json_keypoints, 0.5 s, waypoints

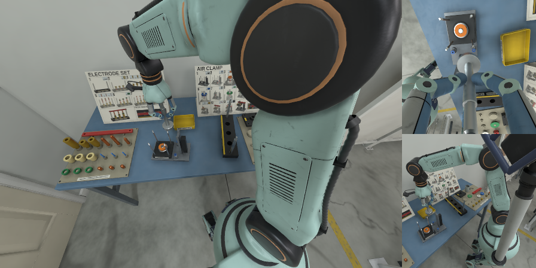R 440 161 1134, 0 -1 -100, 48 -88 1, 9, tips 0 -12 145, 10 7 146, -12 7 146. Base. Head -24 54. Camera 39 180 1520, 53 -24 -81, -41 -91 0
{"arm": {"points": [439.8, 162.0, 1254.4, 432.7, 174.1, 1134.4, 446.8, 148.4, 1134.5], "thumb": [0.0, -11.9, 145.5], "index": [10.1, 6.6, 146.0], "middle": [-12.3, 6.8, 145.7]}, "base": [0.0, 0.0, 0.000], "head": [-0.419, 0.948]}

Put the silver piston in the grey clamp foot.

{"arm": {"points": [444.2, 218.5, 1205.5, 435.9, 231.4, 1085.5, 452.3, 206.6, 1085.4], "thumb": [0.0, 7.3, 134.0], "index": [-14.6, -7.1, 128.0], "middle": [12.6, -7.0, 127.9]}}
